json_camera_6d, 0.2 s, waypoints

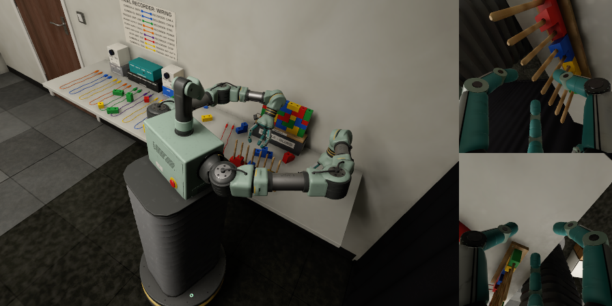R 436 111 1228, -10 72 69, -53 55 -65, 60, tips 0 -38 147, 33 19 146, -33 19 146. L 143 -52 1324, -39 91 17, 35 -3 94, 60, tips 0 38 147, 33 -19 146, -33 -19 147. Base. Camera 1069, 10 -72 -69
{"right": {"position": [0.436, 0.111, 1.228], "rotation": [0.842, 0.432, -0.324, -0.531, 0.549, -0.646], "gripper": 0.060, "thumb": [0.000, -0.038, 0.147], "index": [0.033, 0.019, 0.146], "middle": [-0.033, 0.019, 0.146]}, "left": {"position": [0.143, -0.052, 1.324], "rotation": [-0.853, -0.422, 0.307, 0.350, -0.028, 0.936], "gripper": 0.060, "thumb": [0.000, 0.038, 0.147], "index": [0.033, -0.019, 0.146], "middle": [-0.033, -0.019, 0.147]}, "base": [0.000, 0.000, 0.000]}

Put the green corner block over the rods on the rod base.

{"right": {"position": [0.435, 0.111, 1.229], "rotation": [0.842, 0.430, -0.326, -0.530, 0.548, -0.647], "gripper": 0.060, "thumb": [0.000, -0.038, 0.147], "index": [0.033, 0.019, 0.146], "middle": [-0.033, 0.019, 0.146]}, "left": {"position": [0.143, -0.052, 1.324], "rotation": [-0.853, -0.420, 0.308, 0.351, -0.027, 0.936], "gripper": 0.060, "thumb": [0.000, 0.038, 0.147], "index": [0.034, -0.019, 0.146], "middle": [-0.033, -0.019, 0.147]}, "base": [0.000, 0.016, 0.021]}
